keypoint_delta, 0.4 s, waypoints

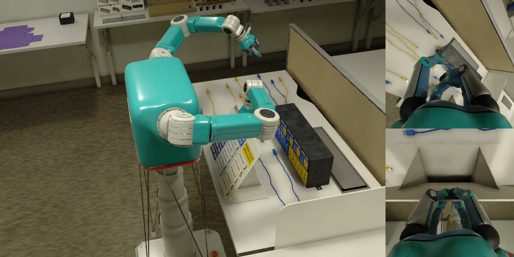R 172 1058 1462, -14 99 -2, -58 -10 -81, 7, tips 0 -7 123, 7 0 123, 0 13 122, -13 0 122. L 265 841 1787, 63 77 13, 75 -64 16, 0, tips 0 -15 98, 18 0 123, 0 15 76, -18 0 123. Base. Camera 2014, -4 58 81, 100 7 0

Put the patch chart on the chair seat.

R470485497498499496505501506t500512494i484500490m500486493r514500493 L500500500t500492487i500500501m500502503r500500500 B500500500
